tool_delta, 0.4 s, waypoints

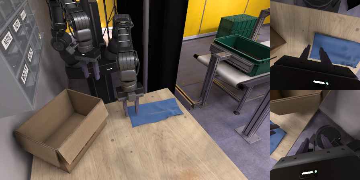R -227 451 688, 0 100 0, -94 0 34, 50. L -31 561 540, 3 100 -5, 96 -2 27, 38. Camera 592, -2 62 78, 100 3 0

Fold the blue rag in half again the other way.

R500500500 L501500520499502500490
